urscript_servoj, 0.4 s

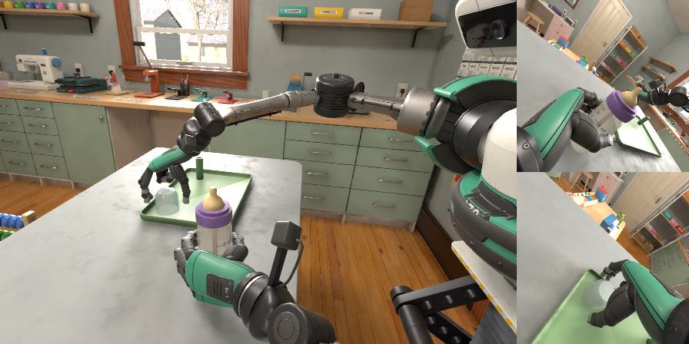R joints 111 31 -105 71 -105 51 -138, 720 -146 841, 0 0 -100, 99 10 0, 76, tips 15 1 124, 23 93 126, 7 92 125, -9 41 65, -21 39 60. L joints 37 53 -45 122 9 -18 128, 544 35 882, 23 -95 -18, -97 -24 -1, 48, tips 15 -15 124, 21 -78 125, 4 -79 125, -13 -80 122, -28 -76 109. Torso joints 153. Base. Camera 423 410 1174, 13 -91 -39, -99 -16 5
servoj([1.9378, 0.5478, -1.8371, 1.2369, -1.8331, 0.8865, -2.4017]) # right
rq_move(53) # right
set_thumb([0.015, 0.001, 0.124]) # right
set_index([0.023, 0.093, 0.126]) # right
set_middle([0.007, 0.092, 0.125]) # right
set_ring([-0.009, 0.041, 0.065]) # right
set_little([-0.021, 0.039, 0.060]) # right
servoj([0.6492, 0.9268, -0.7802, 2.1307, 0.1524, -0.3225, 2.2310]) # left
rq_move(127) # left
set_thumb([0.015, -0.015, 0.124]) # left
set_index([0.021, -0.078, 0.125]) # left
set_middle([0.004, -0.079, 0.125]) # left
set_ring([-0.013, -0.080, 0.122]) # left
set_little([-0.028, -0.076, 0.109]) # left
set_torso([0.153])
set_base([0.000, 0.000, 0.0000])

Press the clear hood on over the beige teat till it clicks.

rq_move(88) # right
set_thumb([0.015, 0.009, 0.124]) # right
set_index([0.023, 0.087, 0.125]) # right
set_middle([0.007, 0.085, 0.125]) # right
set_little([-0.021, 0.039, 0.059]) # right
servoj([0.6496, 0.9259, -0.7809, 2.1288, 0.1528, -0.3211, 2.2309]) # left
rq_move(167) # left
set_thumb([0.015, -0.052, 0.113]) # left
set_index([0.020, -0.057, 0.120]) # left
set_middle([0.004, -0.067, 0.123]) # left
set_ring([-0.012, -0.074, 0.121]) # left
set_little([-0.028, -0.074, 0.109]) # left
